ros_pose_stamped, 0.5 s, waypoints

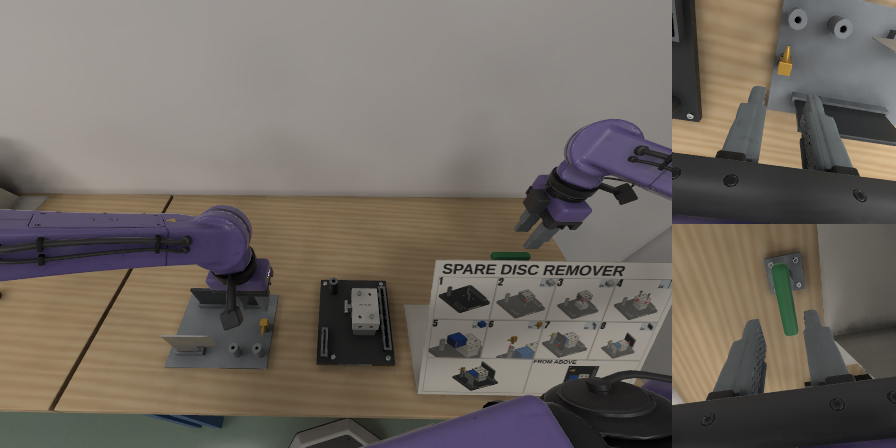R 377 -492 206, 0 0 -100, -97 26 0, 34. L 400 77 141, 0 0 -100, 26 96 0, 32. Base. Camera 125 -19 659, 63 -16 -76, -24 -97 0
right_pose: {position: {x: 0.3767, y: -0.4922, z: 0.2062}, orientation: {x: 0.610, y: -0.792, z: 0.000, w: 0.001}}
right_gripper: {position: 0.0343}
left_pose: {position: {x: 0.3997, y: 0.0772, z: 0.1415}, orientation: {x: -0.133, y: -0.991, z: 0.002, w: 0.000}}
left_gripper: {position: 0.0319}
base: {forward: 0.0000, left: 0.0000, turn_left: 0.000}

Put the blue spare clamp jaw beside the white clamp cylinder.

right_pose: {position: {x: 0.3754, y: -0.4909, z: 0.1262}, orientation: {x: 0.606, y: -0.795, z: 0.002, w: -0.001}}
left_pose: {position: {x: 0.3998, y: 0.0773, z: 0.1415}, orientation: {x: -0.133, y: -0.991, z: 0.002, w: 0.000}}
